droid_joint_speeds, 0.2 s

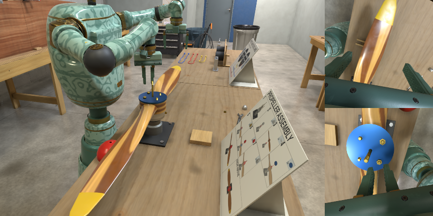R joints 84 43 -75 127 -136 126 108, 354 -156 1102, 0 0 -100, -93 -36 0, 21. L joints 103 59 -84 119 -122 124 115, 390 259 1169, 0 0 -100, 99 13 0, 110. Torso joints 410. Base. Camera 637 -1046 1433, -22 87 -44, 97 24 0

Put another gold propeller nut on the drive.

[0.46, 0.12, 0.18, -0.09, 0.36, 0.32, -0.30, 0.81, 0.00, -0.01, 0.00, 0.00, 0.00, 0.00, 0.01, 0.00, 0.000, 0.000, 0.000, 0.00]
